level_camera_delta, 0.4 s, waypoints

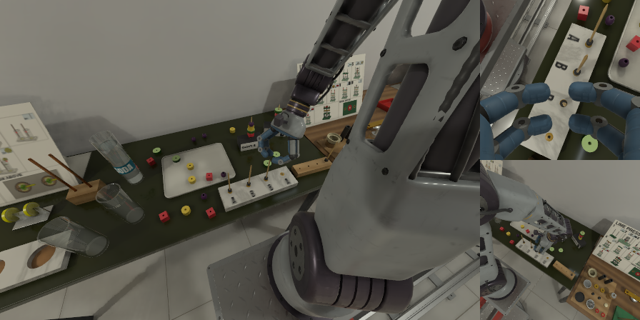R 98 374 334, -36 85 -38, -72 0 69, 16, tips 18 -16 130, 18 16 131, -18 16 130, -18 -16 131. Base. Head -21 48. Camera 519, 0 75 66, 100 0 0

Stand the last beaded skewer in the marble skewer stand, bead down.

R646495553500500500500t500500500i500500500m500501500r500500500
